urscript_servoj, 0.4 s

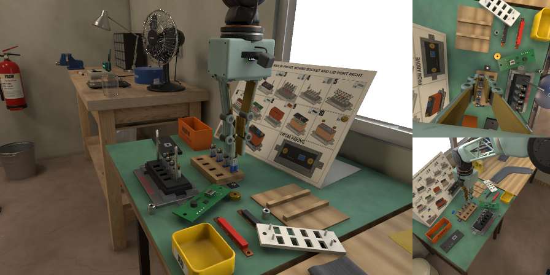R joints 14 57 70 0 53 -104, 973 -240 88, 0 0 -100, -100 0 0, 15. Torso joints 155. Camera 620 -736 325, 46 82 -34, 88 -48 2
servoj([0.2486, 1.0024, 1.2180, -0.0007, 0.9217, -1.8168])
rq_move(233)
set_torso([0.155])

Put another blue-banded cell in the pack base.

servoj([0.2479, 0.9510, 1.2218, -0.0004, 0.9708, -1.8163])
rq_move(243)
